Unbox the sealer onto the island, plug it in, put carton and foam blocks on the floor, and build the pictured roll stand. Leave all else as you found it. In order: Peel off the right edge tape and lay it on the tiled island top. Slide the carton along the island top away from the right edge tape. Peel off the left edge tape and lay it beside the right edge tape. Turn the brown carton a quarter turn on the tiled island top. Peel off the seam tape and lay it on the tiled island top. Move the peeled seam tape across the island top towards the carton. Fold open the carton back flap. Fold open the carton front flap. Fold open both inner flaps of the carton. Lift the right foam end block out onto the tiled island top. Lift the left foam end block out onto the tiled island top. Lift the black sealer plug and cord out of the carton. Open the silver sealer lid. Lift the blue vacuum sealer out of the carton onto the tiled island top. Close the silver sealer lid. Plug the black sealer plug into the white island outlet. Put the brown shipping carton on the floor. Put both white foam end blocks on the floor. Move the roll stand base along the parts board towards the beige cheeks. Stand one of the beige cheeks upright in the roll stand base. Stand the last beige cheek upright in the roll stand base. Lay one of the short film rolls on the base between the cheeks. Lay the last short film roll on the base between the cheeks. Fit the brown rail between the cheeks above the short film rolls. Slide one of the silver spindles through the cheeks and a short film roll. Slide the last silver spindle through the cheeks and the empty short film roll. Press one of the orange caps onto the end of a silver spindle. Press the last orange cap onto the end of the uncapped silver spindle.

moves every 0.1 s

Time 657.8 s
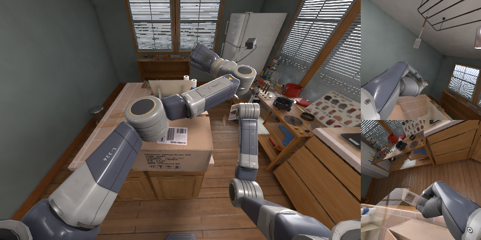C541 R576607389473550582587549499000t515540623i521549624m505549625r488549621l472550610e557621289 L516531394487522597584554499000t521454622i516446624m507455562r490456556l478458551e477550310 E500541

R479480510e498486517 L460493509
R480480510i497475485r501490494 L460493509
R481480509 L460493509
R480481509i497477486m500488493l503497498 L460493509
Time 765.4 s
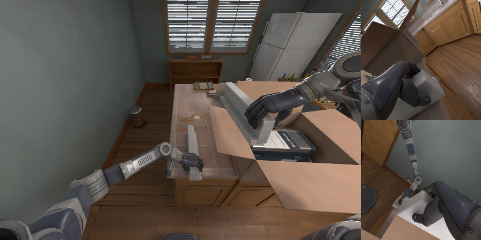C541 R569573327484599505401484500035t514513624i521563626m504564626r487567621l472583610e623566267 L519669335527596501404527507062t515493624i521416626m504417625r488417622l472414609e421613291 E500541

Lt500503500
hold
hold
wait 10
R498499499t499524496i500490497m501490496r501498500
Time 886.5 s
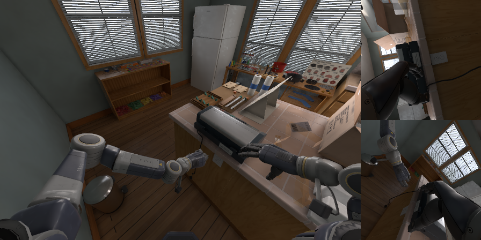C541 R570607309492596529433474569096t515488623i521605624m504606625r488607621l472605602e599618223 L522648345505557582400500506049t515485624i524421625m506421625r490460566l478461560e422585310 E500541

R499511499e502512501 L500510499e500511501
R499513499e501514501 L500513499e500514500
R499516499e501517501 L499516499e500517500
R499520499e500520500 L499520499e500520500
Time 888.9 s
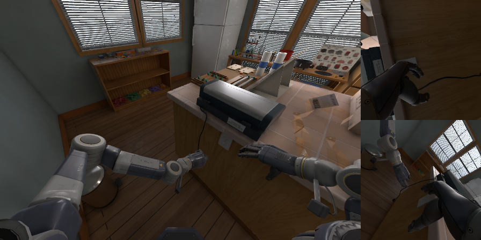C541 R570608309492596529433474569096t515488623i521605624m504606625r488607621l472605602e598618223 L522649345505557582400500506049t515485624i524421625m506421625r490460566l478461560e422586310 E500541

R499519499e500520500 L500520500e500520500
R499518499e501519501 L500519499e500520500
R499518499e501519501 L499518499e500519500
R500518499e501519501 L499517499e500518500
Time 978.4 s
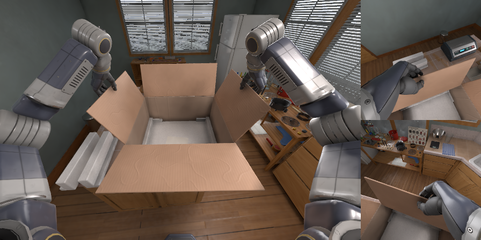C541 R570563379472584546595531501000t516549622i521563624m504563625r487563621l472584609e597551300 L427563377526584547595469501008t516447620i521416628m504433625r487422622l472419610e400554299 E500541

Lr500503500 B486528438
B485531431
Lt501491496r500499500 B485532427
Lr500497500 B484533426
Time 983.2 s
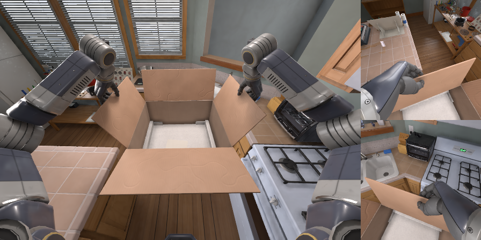C541 R570574379472584547595531501000t515549622i521563624m504563625r487563621l472584609e602553297 L427574378526584548595469501008t516448621i521416628m505434624r487423621l472419610e397556297 E500541

R501551497e508528496 L500551497r500501500e492528496
R500552498e506529497 L500551498e496530496
R500552498e503529497 L500552498e497530495
R500551498e501529497 L500551498r500499500e499529495
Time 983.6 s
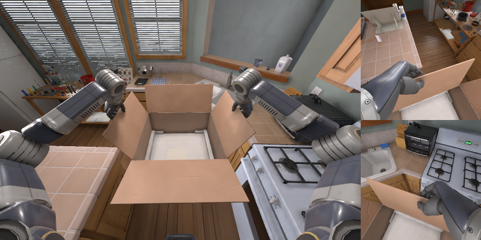C541 R570595379472584547595531501000t515549622i521563624m504563625r487563621l472584609e605565295 L427595377527584547595469501008t516448621i521416628m505434624r488423621l472419610e394569294 E500541

R501550497e499533496 L499551497e500527495
R501550497e497533496 L499551497e502530494
R500551498e496529496 L500550498r500501500
R500551500e494525497 L500550500
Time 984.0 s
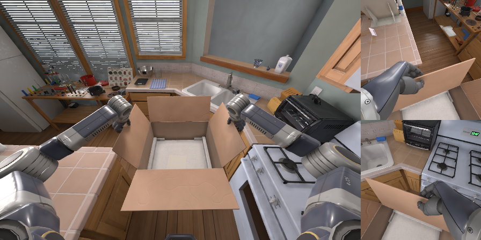C541 R570622379472584547595531501000t515549622i521563624m504563625r487563621l472584609e605580293 L427622378527584547595469501008t516448621i521416628m505434624r487423621l472419610e394582291 E500541

R500550502e492523499 L500550502
R500549504e490521501 L500549504r500499500
R501546506e488520502 L500547506
R501543508e485518504 L499544507
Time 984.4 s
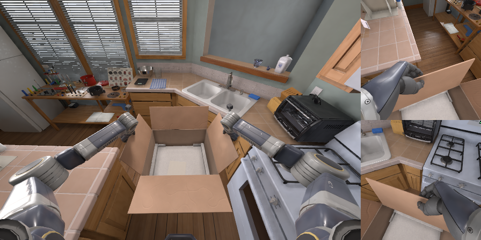C541 R570645382472584546595531501000t515549622i521563624m504563625r487563621l472584609e601590292 L428645380527584547595469501008t516448621i521416628m505434624r487423621l472419610e398592290 E500541

R500543509e483516506 L499542509r500501500
R500543510e480514509 L499542510
R501542511e477514510 L500542511
R501541512e474513511 L500542512r500499500
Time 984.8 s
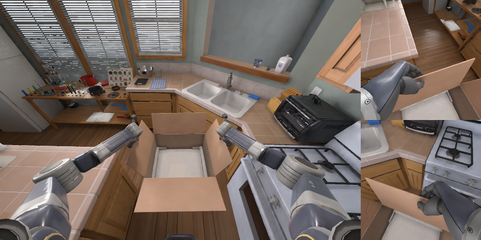C541 R570663386472584546595531501000t515549622i521563624m504563625r487563621l472584609e593597295 L427663385527584547595469501008t516448621i521416628m505434624r488423621l472419610e405598293 E500541

R500541511e471512512 L500541511
R500540511e467511513 L500539511
R501532509e467509513 L500532509r500501500
R501522506e471505511 L500523506
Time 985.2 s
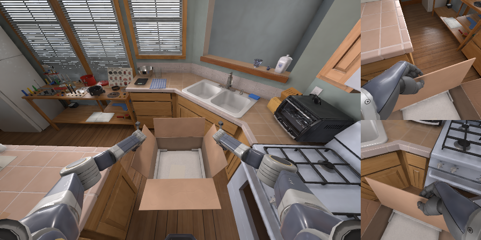C541 R570682392472584546595531501000t515549622i521563624m504563625r487563621l472584609e580602299 L428682391527584547595469501008t516448621i521416628m505434624r487422621l472419610e417603297 E500541

R500510502 L500510501
L500500498r500499500
Lt502490495
hold
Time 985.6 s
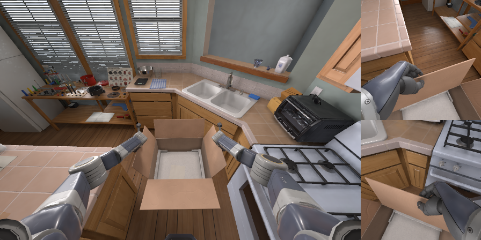C541 R570687394472584546595531501000t515549622i521563624m504563625r487563621l472584609e576602300 L428687392527584547595469501008t516448621i521416628m505434624r487423621l472419610e421604299 E500541

Lr500501500
L500498498
R501498498 L500499498
R501500498e497503502 L500501498r500499500e503503501
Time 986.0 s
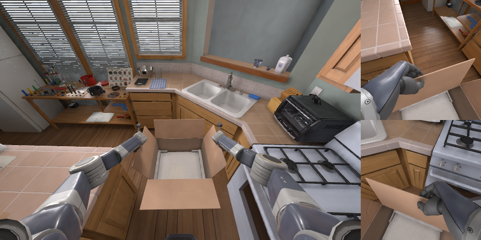C541 R570687394472584546595531501000t515549622i521563624m504563625r487563621l472584609e576602300 L428687392527584547595469501008t516448621i521416628m505434624r488423621l472419610e421604299 E500541

R500504497e496507502 L500503497e504507502
R500507497e497509501 L500506497e502509501
R500510497e497512502 L500510498r500501500e502512502
R501513498e497515502 L500513498e503515502
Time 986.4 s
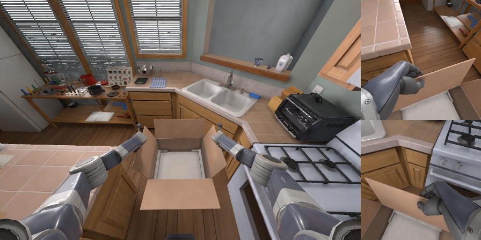C541 R570687394472584546595531501000t515549622i521563624m504563625r487563621l472584609e576602300 L428687392527584547595469501008t516448621i521416628m505434624r487423621l472419610e421604299 E500541

R501515498e497518502 L500516498e503517502
R500518498e496520502 L500519498r500499500e504520502
R500522497e494522502 L500521498t501491495e505521502
R500524498e492522502 L500523497e507522502
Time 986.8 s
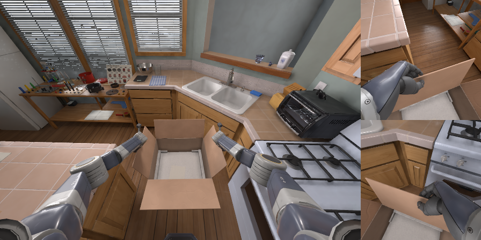C541 R570688394472584546595531501000t515549622i521563624m504563625r487563621l472584609e576603300 L428688392527584547595469501008t516448621i521416628m505434624r487423621l472419610e422604299 E500541

R500521498e493521502 L499522497r500501500e506521502
R500517497e497520501 L499518498e503519502
R500516497e498519501 L500516498e502519502
R500518498e496520502 L500518497r500499500e503520502
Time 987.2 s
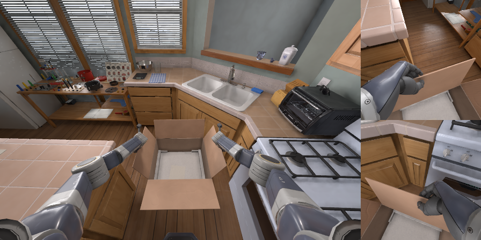C541 R570688394472584546595531501000t515549622i521563624m504563625r487563621l472584609e575604300 L428688392527584547595469501008t516448621i521416628m505434624r488423621l472419610e422605299 E500541

R501519498e496520502 L499519497e503520502
R500519498e496520501 L499518498e504520502
R500516498e497520501 L500516498r500501500e503520501
R500515497e499519501 L500516498e502519501
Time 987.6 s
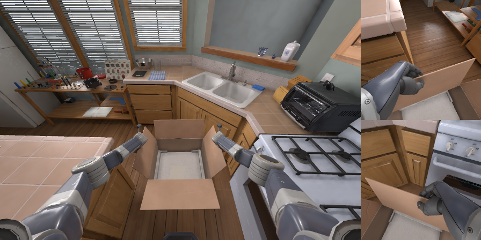C541 R570689394472584546595531501000t515549622i521563624m504563625r487563621l472584609e575603300 L428688392527584547595469501008t516448621i521416628m505434624r487423621l472419610e423604299 E500541

R501517497e498519501 L500518498e503519502
R501517498e497520502 L500517498r500499500e502519502
R500518498e496520502 L500518498t502491496e503520502
R500518498e497520502 L499518498e503520501
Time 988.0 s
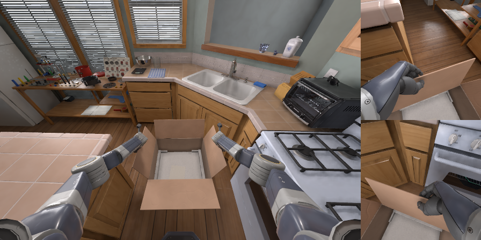C541 R570688394472584546595531501000t515549622i521563624m504563625r487563621l472584609e575604301 L428688393527584547595469501008t516448621i521416628m505434624r487423621l472419610e422605299 E500541

R500519498e496521501 L500519497r500501500e503520501
R500518498e497520501 L500518498e503520502
R500519497e497520501 L500519498e503520502
R501518498e497520501 L500518498r500499500e503520502
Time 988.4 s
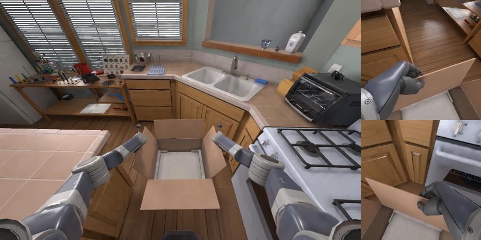C541 R570689394472584547595531501000t515549622i521563624m504563625r487563621l472584609e575603301 L428689392527584547595469501008t516448621i521416628m505434624r488423621l472419610e423604299 E500541

R501517498e498520501 L500517498e502520501
R500518498e497520501 L500518498e502520501
R500517498e498520501 L499518498r500501500e502520501
R500518498e497520501 L499518498e503520501
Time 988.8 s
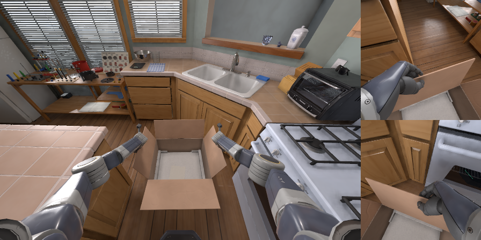C541 R570688394472584546595531501000t515549622i521563624m504563625r487563621l472584609e575603301 L428688392527584547595469501008t516448621i521416628m505434624r487423621l472419610e422604299 E500541

R501517498e497520501 L500517498e502519501
R500518498e497520501 L500518498r500499500e503519502
R500519498e497520501 L500518498e503520502
R500519498e497520501 L500518498e503520501
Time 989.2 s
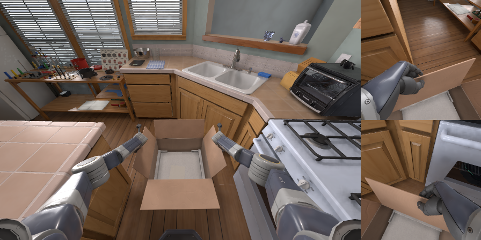C541 R570689394472584547595531501000t515549622i521563624m504563625r487563621l472584609e575603301 L428688393527584547595469501008t516448621i521416628m505434624r487423621l472419610e423604299 E500541

R500518498e497520501 L500518498r500501500e503520501
R500517498e498520501 L500518498e502520501
R501518498e498520501 L500518498e502520501
R501518498e497520501 L499518498r500499500e503520502
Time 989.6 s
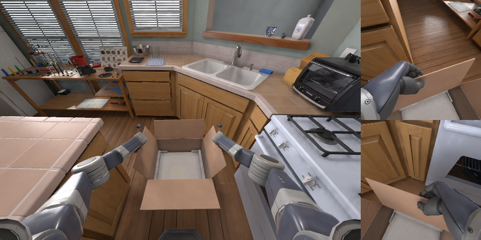C541 R570688394472584546595531501000t515549622i521563624m504563625r487563621l472584609e575604301 L428688392527584547595469501008t516448621i521416628m505434624r488423621l472419610e423605299 E500541

R500517498e498519501 L499517499e502519501
R500517498e498520501 L500518498e502520501
R501517498e498520501 L500518498r500501500e502520501
R501518498e497520501 L500518498e503519501
